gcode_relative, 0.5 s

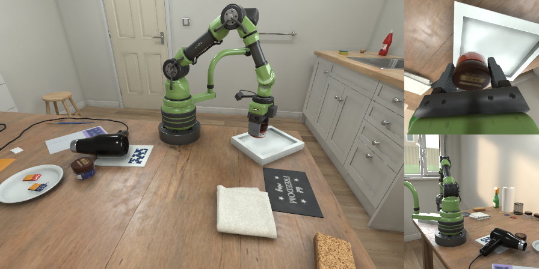R 276 163 95, 0 -1 -100, -25 97 -1, 61. Camera 669 -383 424, -70 53 -48, 60 80 0

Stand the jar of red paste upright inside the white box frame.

G91 G1 X-0.2 Y1.3 Z-39.8 A0.0 B0.0 C0.0 S51.4
